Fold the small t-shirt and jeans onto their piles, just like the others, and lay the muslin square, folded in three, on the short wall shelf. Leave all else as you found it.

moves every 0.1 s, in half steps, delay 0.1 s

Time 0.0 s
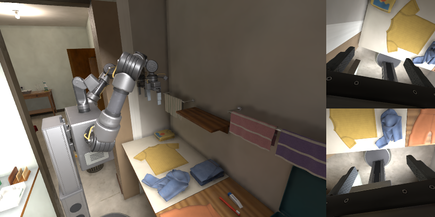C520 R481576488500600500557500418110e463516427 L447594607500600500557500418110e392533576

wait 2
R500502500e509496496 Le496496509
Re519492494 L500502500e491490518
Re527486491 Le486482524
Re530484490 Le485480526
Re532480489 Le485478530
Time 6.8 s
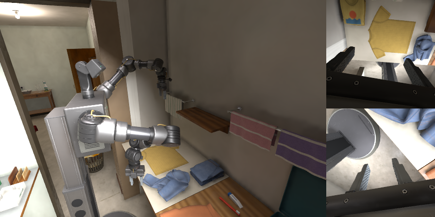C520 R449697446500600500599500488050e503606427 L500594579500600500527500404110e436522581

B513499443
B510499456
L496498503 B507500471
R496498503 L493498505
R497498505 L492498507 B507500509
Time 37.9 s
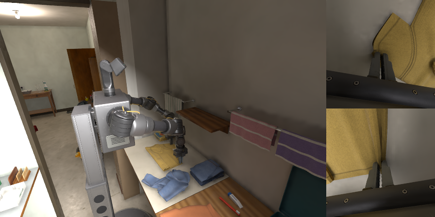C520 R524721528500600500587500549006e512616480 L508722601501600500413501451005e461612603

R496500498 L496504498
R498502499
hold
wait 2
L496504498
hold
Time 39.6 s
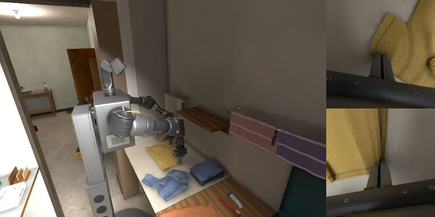C520 R523721527502600501587498549003e515614477 L505719599503600502413503451002e456608609

R493482496507502486500 L461446480505500489500
R493482496507502486500 L462446479504500488500
R493484496508500484500 L462448479505500489500
R493486496508500484500 L461450480506498487500
R491488496508500484500 L459450479506500487500
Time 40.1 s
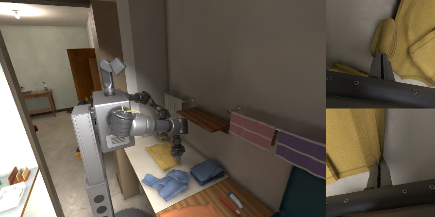C520 R521716526515599507586484548003e520612472 L496706595513599507414514451002e446600619

R492488494508500484500 L454452479506500487500
R489490495509500482500 L455460478505500489500e470482521
R491492496509500482500 L458472477505500489500e477488515
R491498496509500482500 L458492477505500489500e479502510
R492500494509500482500e499514493 L455510478505500489500e479518507
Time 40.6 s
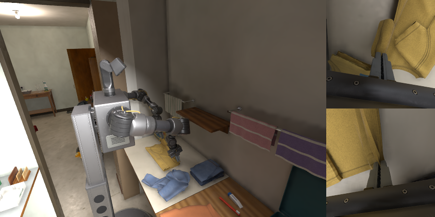C520 R519714525529595514583468546003e522612471 L486697589523597512416526452002e438597624

R491504496509500482500 L457528479505500489500e478532504
R491504496509500482500 L459536479505500489500
R493506496509500482500 L461542480505500489500
R493506496508500484500 L463542479505500489500
R493508496508500484500 L465542480505500489500
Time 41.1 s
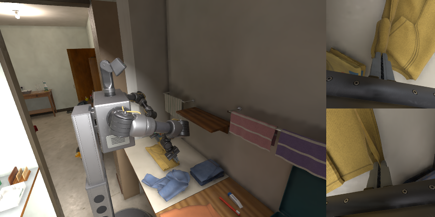C520 R517715524542588521577453543003e520616470 L476704584532593516419535454002e432606625

R493506496508500484500e489526495 L465542480504500488500
R493508496507500486500e490532488 L467542481503500490500
R494508495507500486500e490532488 L469540482504500491500
R495508497506500487500e491524496 L474534485504500493500
R494506499504500491500 L479528492503500495500
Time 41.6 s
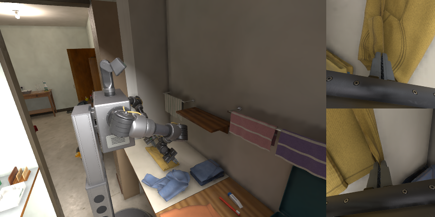C520 R516717523552581526571442540003e517623469 L468714579539590520422543455002e424617624

R495502502503500495500 L489516499500500496500e476518499
hold
L493502505
R495498506 L492500507
hold
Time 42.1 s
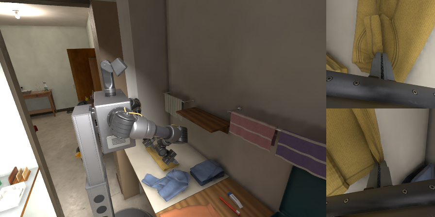C520 R516717522555579528569439538003e517623469 L467717577541589520423545456002e422619623

R494498508
L489502513
L489502513
L489502513e521486499
Le547474496
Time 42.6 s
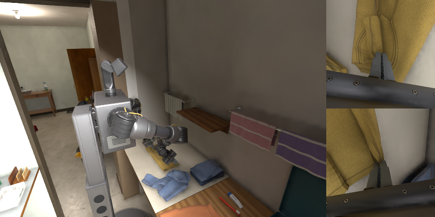C520 R516718523554579528569439538003e517624469 L467717577540589520422545456002e422619623

L492502507
hold
L491504504498500499500
hold
hold
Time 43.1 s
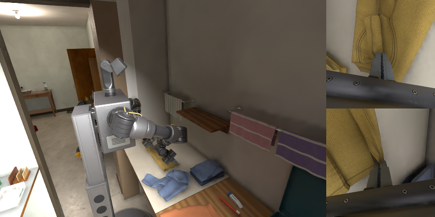C520 R515717523555579528569439538003e517624469 L466717577541589520423545456002e422619623

L493502510
hold
L494504508499500506500
L491504509501498516500
L493504505501498525500e572498473
R502500501 L498502504504496533500
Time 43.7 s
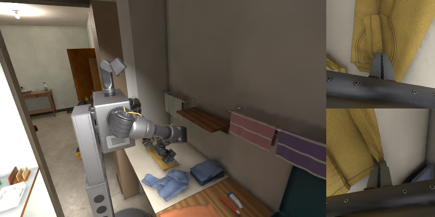C520 R514717524555579528569439539003e517624469 L465718578535592519420540455002e427619621

R505500494 L503498499506496537500
R504500493 L502496501508496538500
L497498501507496535500
L496500504504496527500e564488465
L496500503503498517500
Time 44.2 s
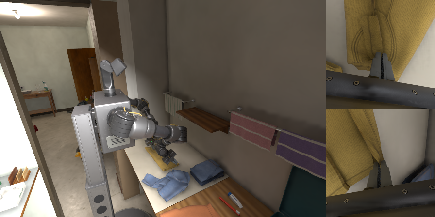C520 R515717523555579528569439539003e517624469 L465717577508597523413518454002e446618612

R499500502 L499498502
hold
L497500501500498500500
L497500501
hold
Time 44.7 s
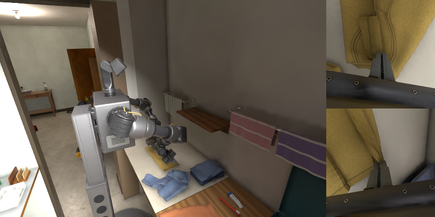C520 R515717523555579528569439539003e517624469 L465717578503597524413515453002e448617611

hold
hold
hold
hold
R500500500496500507514 L500500500499500502514
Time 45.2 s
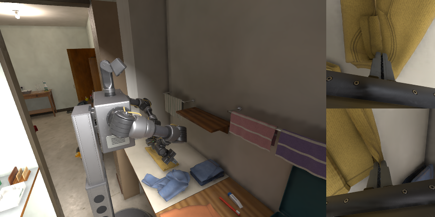C520 R515717523555579528569439539003e517624469 L464717578503597524413515453002e448617611

R502500501492500516510 L500500500498500504512
R504500500488500523500 L499500497499500506500
R503500499486500529503 L499498497498498508512
R499500497485500530500 L500498496496498507500
R496498498485500530503 L499498497496498507505
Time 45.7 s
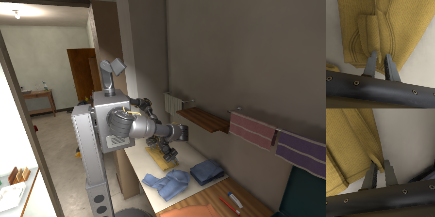C520 R515717523538590519579457544018e520620467 L464717577499597522413510452020e449617611

R493500496486500529500e509482500 L495500497496500507500
R493500496487500527500 L493500496496498507500
R490504493488500525500 L488502492496498507500
R486504493488500523500 L485502490496498507500
R484504492489500521500 L479502487497500505500
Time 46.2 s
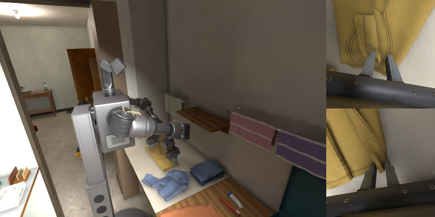C520 R513718522517598509586481547020e521617468 L462717576492598519413503451023e450617610

R482502491491500518505 L479500487498500504506
R479500489492500516500 L478500487
R474498489493500514500 L479498485
R471498486494500513497 L475500483500500500495
R470498485496500509500 L473500482e512500490
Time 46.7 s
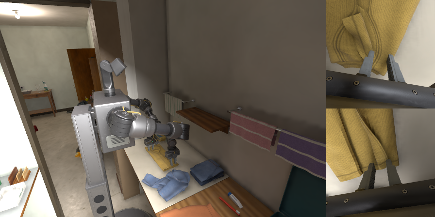C520 R508718520504600502588495548025e521618468 L457717573491598519413501451029e449618610

R472498484496500507500 L475500483e519492489
R479496487497500505500 L481496484e521490490
R490490493 L487488482
R497480496 L493476479
R502462496 L498458477497500501500e534466486
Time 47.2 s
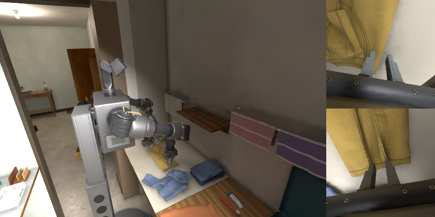C520 R503716517500600500588500548022e521618467 L453715568491598519413501451024e453617608

R503448495 L503442472497500501505e546448485
R504438493 L505432471496500498500e548438484
R502440492 L504434473e548438479
R501448494e517460497 L505442480498498499497e540442482
R499458497e513460502 L506454483e531454487
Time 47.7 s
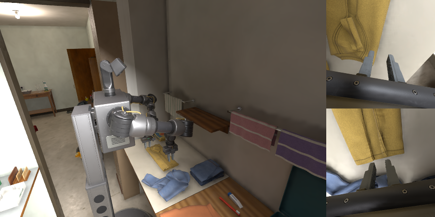C520 R504701516500600500588499548022e526609465 L454699562492598516413501450029e465603603

R501478498e507472504 L502474492
hold
L500498500
hold
R500498500
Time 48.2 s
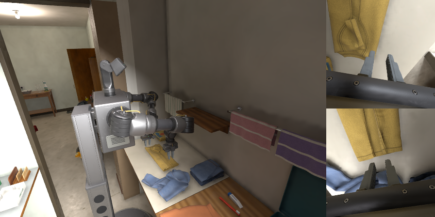C520 R504700516500600500588500548022e527605466 L454697561492598516413501450026e466600602

hold
hold
hold
R497502501499494502500 L502502505500502500503
R496502500499486502505 L504504509500502500509
R494502499501478503500 L506506514
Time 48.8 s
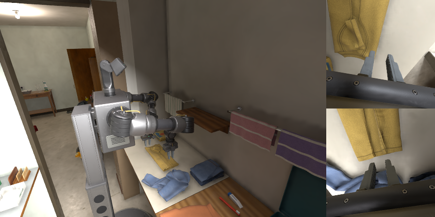C520 R504700516500600500586500550022e527605466 L454697561492598516413501451026e466600603

R494502499501472503503 L509508518502500501516
R492502498500468504500 L510510521
R491502500498466504504 L512510521504502502507
R491502500498464504500 L512512526
R489504499500462504506 L512512526504502502508
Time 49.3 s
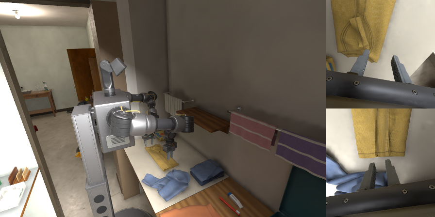C520 R502700515497600499571503570026e527604467 L457699566491598518412501452050e463600606

R489504499500458504500 L511512528
R489504499500458504500 L512512526504500502507
R489504499500458504500 L509512527
R489504499500458504500 L510514525504502502505
R491504500500460504500e496488513 L508516524
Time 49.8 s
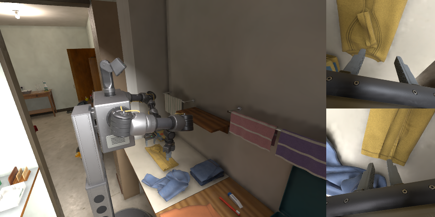C520 R499701515494600497542505591028e526603469 L459703573490597520412501452070e460600608

R490506502500464504503 L507516521502500501503
R490510502502464505500 L507516521502500501500
R487512503502462505504 L511514519502500501504
R488516501501460507500 L511516519502500501500
R488522501503460508500 L511518519502500501503
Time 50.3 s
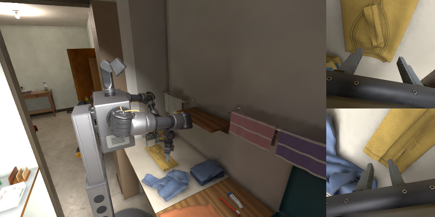C520 R497704516491599495510506599032e524603472 L462707578489597522412500452077e458602610

R489528504503460508500 L508520520502500501500
R487530503503460508500 L509520518502500501500
R487530503503460508500 L509522518503500499500
R488530501503462508503 L508522515503500499504
R488530501503466508500 L507522513
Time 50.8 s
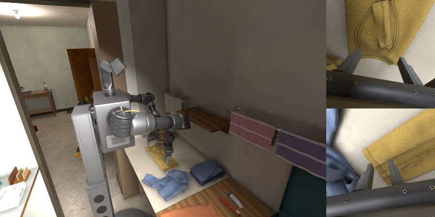C520 R494710516486599493476503597032e521606475 L464712583488597523412501453084e457605610

R491528500504470506500 L507522513502500501500
R493526501502476505500e487524504 L504522509
R495526502501482503500e487528500 L504522506
R499526502502488501500e489528499 L501522503
R502524501502492501500e491526496 L501522503
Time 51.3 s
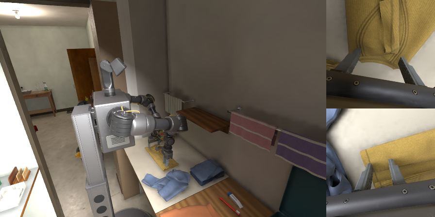C520 R492717517483598491455500590035e517612476 L465717585488596524412501453084e457608609

R502520501502494501500e492518498 L500518500e489522499
R500516500 L500514500e486522502
R500510500
hold
hold
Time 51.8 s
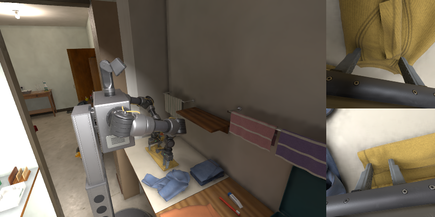C520 R492721517483598492452499588035e516614476 L465720585488596524412501453084e455612609

hold
R494504499500504500500 L505504503500504500500
R487504498500508500500 L512504504500510500500
R479506496500514500500 L519504507500514500500
R476506495500518500500 L523506507500518500500
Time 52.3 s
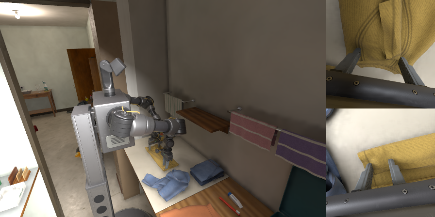C520 R491721517483598492455499589035e517615476 L466721586489596525410501456084e455612608

R470506494499522502500 L529506510500520500500
R468506493499524502500 L530506511501522498500e498506499
R468506493499524502500 L532504512501524498500e492510503
R467506495500524500500 L530504512500524500500
R466506496499524502500 L532504512500524500500
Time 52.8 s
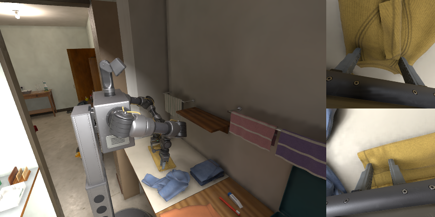C520 R484721515482598495472499596035e517618472 L473721588493596527404501473084e455612608

R465506498499526502500 L532504507500524500500
R465506498499526502500 L535506502501526498500
R462506501502526501500 L538506501499528497500
R465506503500528500500 L537506498498528499500
R464506505499528502500 L538506499500528500500
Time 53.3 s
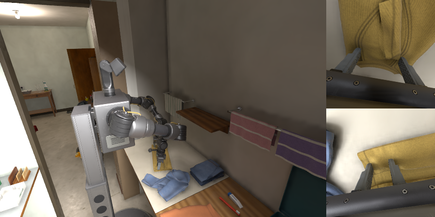C520 R476721515482598500493499600035e516623470 L480721589499596527400501494084e458611607

R466506505499528502500 L538504496500528500500
R466506505501528503500 L540504495501526498500
R470506507500526500500 L538504492499526497500
R467506508500526500500 L537504489499526497500e501510494
R466506510499526502500 L536504487500528500500e504508493
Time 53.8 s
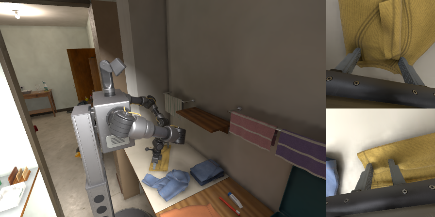C520 R469721517482598503516499599035e514627470 L489721587505596527401501516084e460610605

R469506509501528503500 L536504487500528500500
R470506510502528501500 L537504485500528500500
R472506511500528500500 L535502484498526499500
R471506513499526502500 L537502480499526497500
R475506514499526502500 L537504480499526497500
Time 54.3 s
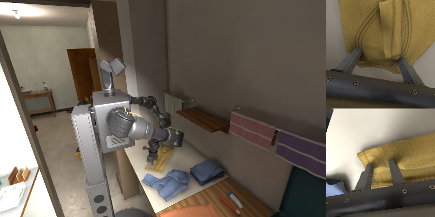C520 R462721519483598508537499593035e510631471 L497720584511596525407501538084e463610602

R474506516500528500500 L538504478500526500500
R476508517500528500500 L537504476500528500500
R479506516502528501500e482512509 L537504471498528499500
R483506516502528501500 L534504472498528499500e510506485
R482506518500528500500 L535504470498528499500e507512486
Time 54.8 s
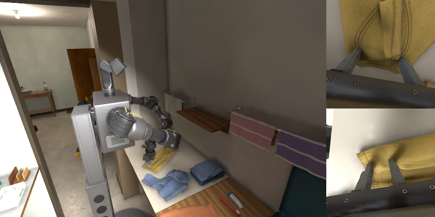C520 R457721523485598511557499582035e506634472 L506721578516596522418501558084e467609597

R481506520500528500500 L533504470501528498500e508510484
R483506521500526500500 L532504467501526498500
R486506520502526501500 L531504464498526499500
R488506519501526503500 L529504463498524499500
R490506520500526500500 L529504465498524499500
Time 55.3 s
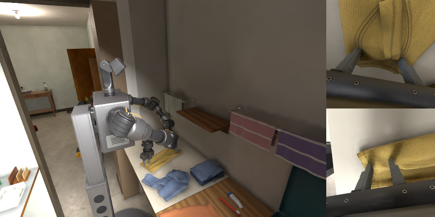C520 R453721527488598515574499568035e502636474 L513721571521596518433501574084e470610593

R494506521500524500500 L528504462500526500500
R494504521500524500500 L525504463500526500500
R496506518500524500500 L523504462498524499500
R496506516500522500500 L521504468498520499500
R498506513502518501500 L516504472498516499500
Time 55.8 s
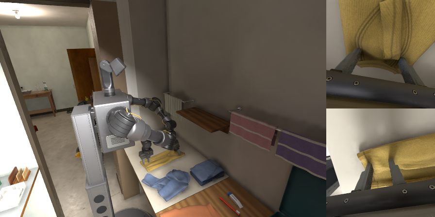C520 R451721532491598516586500552035e498638476 L519721562524596513449501586084e474610587

R499506511502514501500 L513504479498512499500
L508504488500508500500
hold
hold
hold
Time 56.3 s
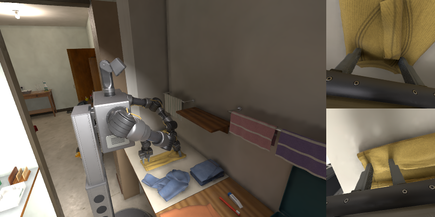C520 R451721533492598517589500545035e497639476 L521721559525596512455501589084e475610585

hold
R503498499 L498494499498498499497
R504488497 L494484499497494501492
R505476494 L491474500496490500500
R505468489500500500504 L487466498495486502497
R505470485 L483464498496484503500
